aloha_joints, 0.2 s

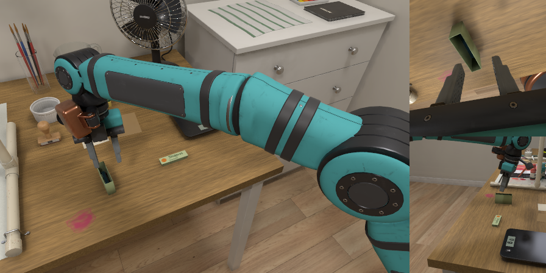R joints -33 35 64 8 92 -142, 795 506 86, -23 2 -97, -10 -99 1, 42. Camera 273 521 611, 64 -35 -68, -46 -89 3
[-0.568, 0.614, 1.110, 0.140, 1.600, -2.480, 0.38]

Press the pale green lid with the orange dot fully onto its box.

[-0.530, 0.535, 1.222, 0.142, 1.486, -2.196, 0.38]
